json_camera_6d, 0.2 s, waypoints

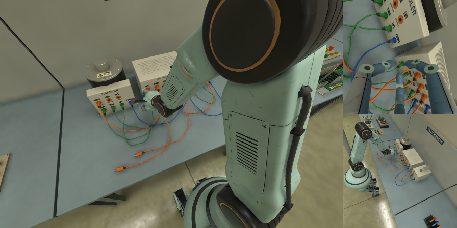R -130 -73 682, -49 -15 86, 49 -86 12, 30, tips 0 -23 147, 20 12 146, -20 11 147. Base. Head -22 55. Camera 670, 0 -57 -82
{"arm": {"position": [-0.130, -0.073, 0.682], "rotation": [-0.725, -0.480, -0.494, 0.487, -0.864, 0.124], "gripper": 0.030, "thumb": [0.000, -0.023, 0.147], "index": [0.020, 0.012, 0.146], "middle": [-0.020, 0.011, 0.147]}, "base": [0.000, 0.000, 0.000], "head": [-0.385, 0.961]}

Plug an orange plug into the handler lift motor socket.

{"arm": {"position": [-0.154, -0.042, 0.662], "rotation": [-0.728, -0.392, -0.562, 0.366, -0.916, 0.164], "gripper": 0.031, "thumb": [0.000, -0.023, 0.146], "index": [0.021, 0.012, 0.146], "middle": [-0.020, 0.012, 0.147]}, "base": [0.000, 0.000, 0.000], "head": [-0.385, 0.961]}
